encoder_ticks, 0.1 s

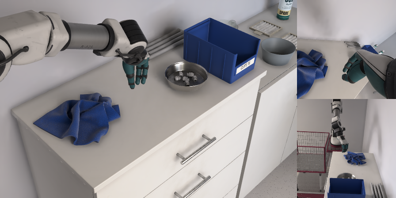R joints 91 17 4 97 32 39 -55, 374 -704 1102, 0 1 -100, 61 -80 -1, 6, tips 15 36 124, 21 57 125, 4 58 126, -13 58 122. Camera -342 -94 1783, 57 -54 -62, -69 -73 0
3079,2247,2090,3155,2408,2487,1423,6,15,36,124,21,57,125,4,58,126,-13,58,122

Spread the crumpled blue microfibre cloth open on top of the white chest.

2950,2293,2020,3116,2317,2403,1646,0,15,37,124,21,58,125,4,57,126,-13,57,122
